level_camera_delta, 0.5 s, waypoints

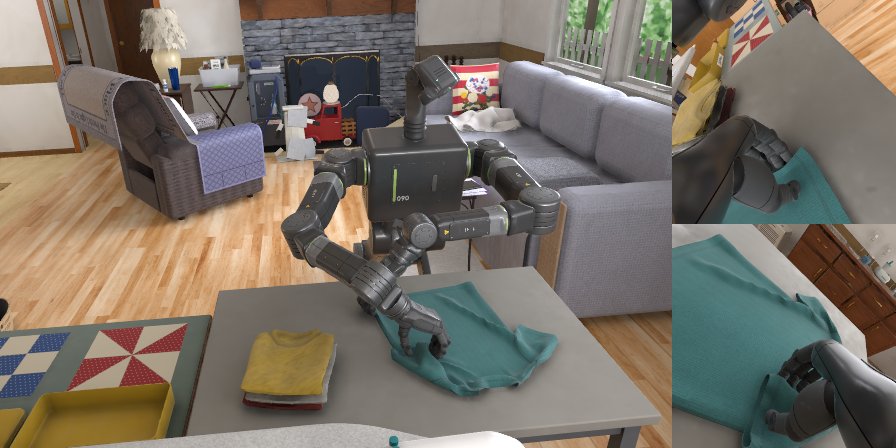R 156 728 900, 2 100 0, 98 -2 18, 36, tips 15 21 125, 21 73 125, 4 72 125, -12 73 122, -27 75 109. L 74 731 1080, 2 100 0, 97 -2 23, 23, tips 15 -27 125, 21 -65 126, 4 -65 125, -13 -66 122, -28 -68 109. Base. Camera 1547, -2 42 91, 100 4 0

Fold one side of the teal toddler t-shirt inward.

R493503499500500500484t500509500i500492500m500490500r500488500l500490500 L507501502500500500481t500491500i500512500m500510500r500511500l501510500
